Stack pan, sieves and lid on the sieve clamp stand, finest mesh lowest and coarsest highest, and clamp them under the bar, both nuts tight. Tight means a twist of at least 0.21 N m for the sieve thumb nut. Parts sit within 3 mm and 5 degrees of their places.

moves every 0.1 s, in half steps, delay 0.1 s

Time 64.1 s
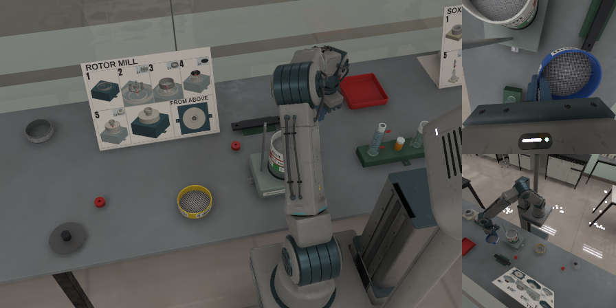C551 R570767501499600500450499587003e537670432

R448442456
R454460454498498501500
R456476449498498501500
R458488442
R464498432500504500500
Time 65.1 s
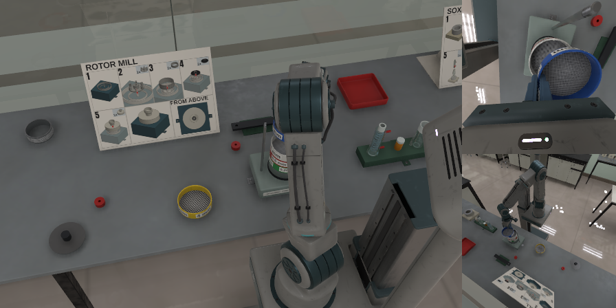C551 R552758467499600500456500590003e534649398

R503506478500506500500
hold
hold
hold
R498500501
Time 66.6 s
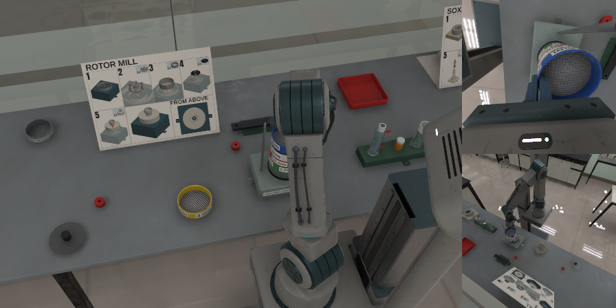C551 R550763463499600500459500591003e534649396

R500510500
R500508500
hold
R499502498500500500521
hold
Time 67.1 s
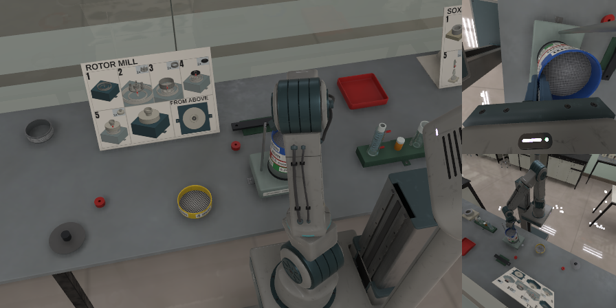C551 R550765463500600500459499591004e533649398

hold
hold
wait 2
R501480502
R500460500
R497456497
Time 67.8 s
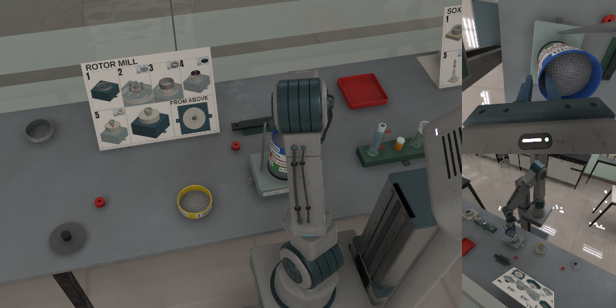C551 R550764463500600500459500591024e534649397

R490464495
R476476491497498499500
R462486485
R446494482500496500500
R436498478500496500505
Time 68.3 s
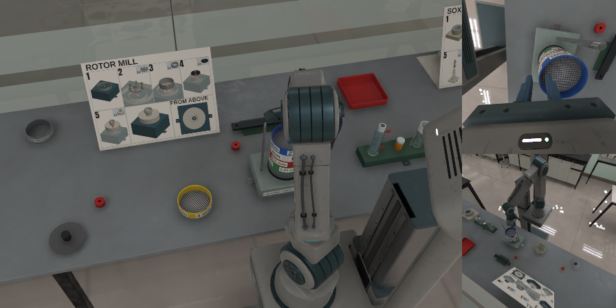C551 R544755460500600500458500591024e537646388

R427506475500496500500
R423512476500496500503
R424522478
R424532478
R416546474
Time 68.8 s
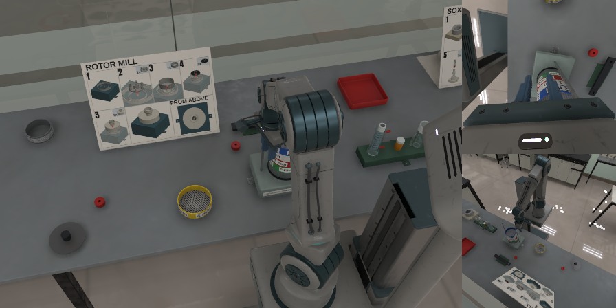C551 R526758455500600500456500590027e535646385

R407556467501502502503
R404562461
R403562459500502500500
R404564457500502500500e438522518
R406564456501502502500e438526516
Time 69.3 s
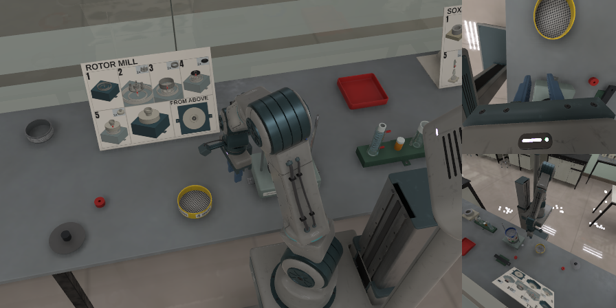C551 R502773445500600500457500590030e521650388

R416560460499504503500
R423552464
R443538474
R465524484
R483510493
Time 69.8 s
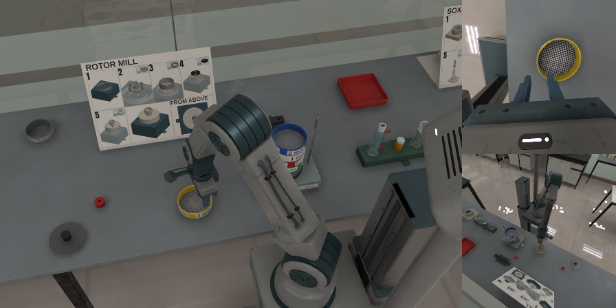C551 R480788435500600499459501591030e504657390

R495502497500502500500
hold
R500500500
R500502500
R502514499
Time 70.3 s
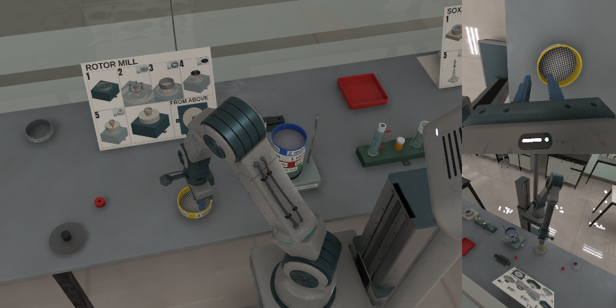C551 R478789434500600500460500591030e502658390

R501528497501498502500
R501540497
R504548499
R502550499
R499546498
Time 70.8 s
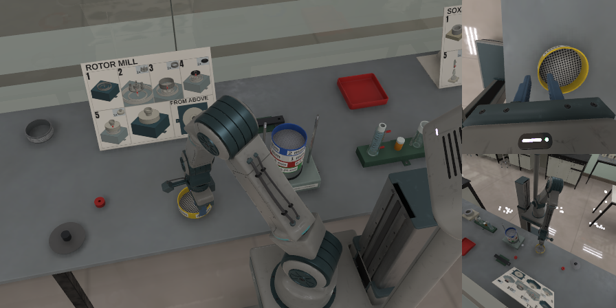C551 R479798433499600500459500591030e499662395

R500534500
R500522500
R500510500
R500504500
hold
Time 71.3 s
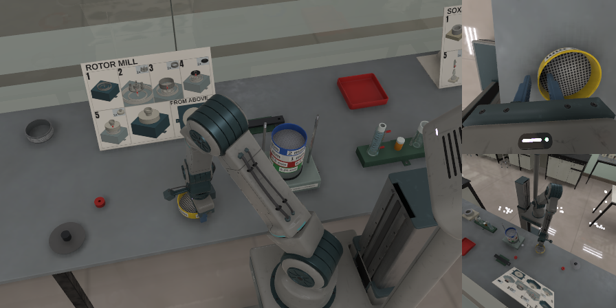C551 R479806433499600500459500591030e495666401

R500500500502500499470
hold
R500500500500500500500
hold
hold
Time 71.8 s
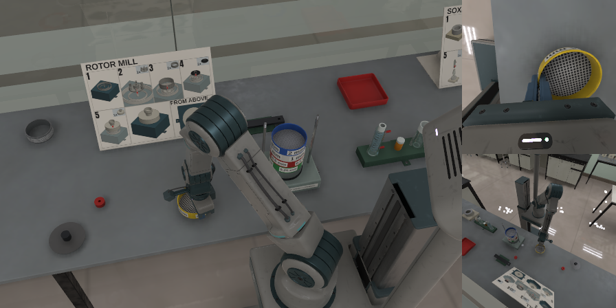C551 R479806433500600500459500591003e495666401

hold
R500478500
R506454505
R522432524499502498500
R538420547499504498500
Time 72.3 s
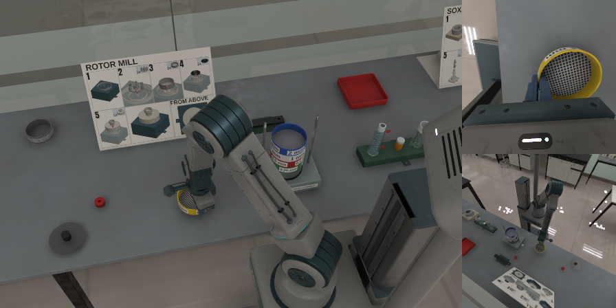C551 R480799434500600500459500591003e497664398

R550420566500506500500
R562424575500506500500
R565428580500506500500
R564428582e548484512
R563430581501504497500e542488514
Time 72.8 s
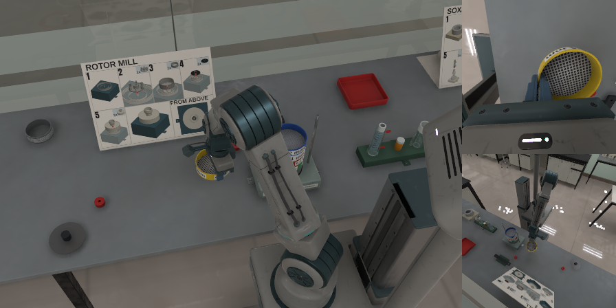C551 R495779453499600500464500593003e511655395

R562432577501506497500e533492512
R558438570e523496514
R555444562500502500500
R553452554500504500500
R553456548
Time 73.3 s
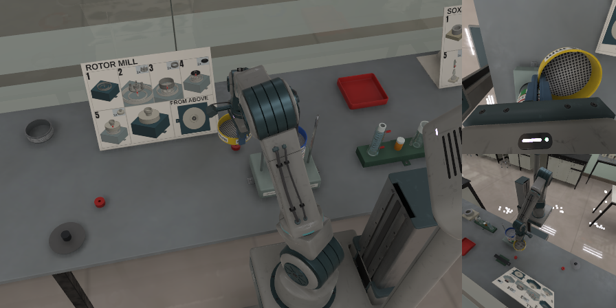C551 R510762473500600500467500594003e519653399

R553460540
R556464530
R558472517
R558476505
R563480488
